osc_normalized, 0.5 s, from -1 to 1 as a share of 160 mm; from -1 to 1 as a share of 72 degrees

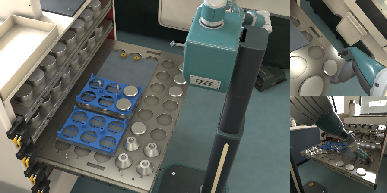R 187 -504 89, 1 0 -100, 27 -96 0, 86, tips 15 -4 124, 23 97 125, 6 97 125, -10 40 66, -21 40 59. Base. Camera -23 999 1394, 19 -66 -73, -96 -29 1

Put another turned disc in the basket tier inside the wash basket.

[-0.020, -0.038, -0.180, -0.004, 0.005, -0.029, -0.78, 0.000, 0.000, 0.000, 0.000, 0.000, 0.000, 0.000, 0.000, 0.000, 0.000, 0.000, 0.000, 0.000, 0.000, 0.000, 0.000, 0.000, 0.000]
